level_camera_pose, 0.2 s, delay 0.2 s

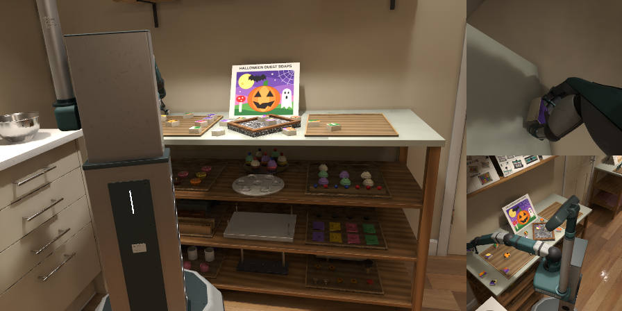R -427 382 2114, 30 91 27, -46 -11 88, 37, tips 15 20 124, 22 72 126, 4 72 125. Base. Camera 402, -2 31 95, 100 6 0
R393595779530591527454489588037t500500500i500500500m500500500 B500500500

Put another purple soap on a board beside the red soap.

R393585778530591527454489588022t500508499i500494499m501496499
